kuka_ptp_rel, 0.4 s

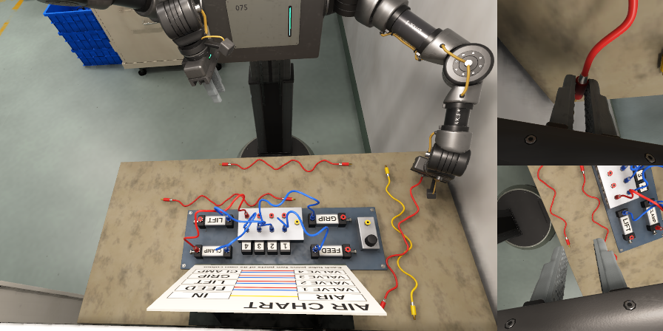R joints 133 28 -94 122 -69 32 -71, 419 -114 493, 11 21 -97, 99 -11 9, 30. L joints 84 46 -127 67 -74 10 -95, 437 550 71, -36 18 -92, -47 -89 0, 12. Torso joints 886. Base. Camera 948 51 1048, -49 -12 -87, -5 99 -11

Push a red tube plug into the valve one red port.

R: PTP_REL {A1 0.10, A2 -0.01, A3 0.13, A4 0.23, A5 0.03, A6 0.03, A7 0.29}
L: PTP_REL {A1 1.77, A2 3.19, A3 0.60, A4 6.59, A5 -0.98, A6 -2.60, A7 2.36}
L: GRIP(0.0)
